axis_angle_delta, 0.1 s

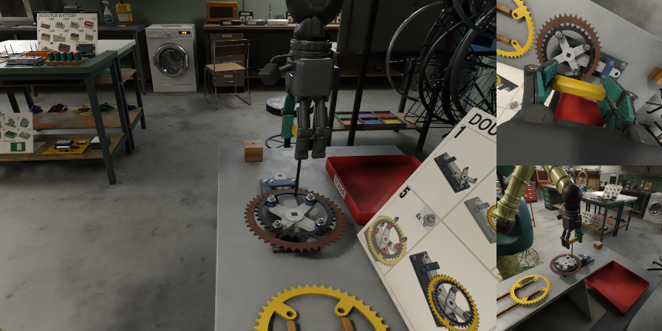R 573 -515 1072, 0 0 -100, 75 66 0, 78. Base. Camera 75 -714 1312, 74 47 -48, 53 -85 0

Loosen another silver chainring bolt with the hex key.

position: -0.5 0.1 0.0; rotation: 0.00 0.00 -1.00 21.3; gripper: 6.9
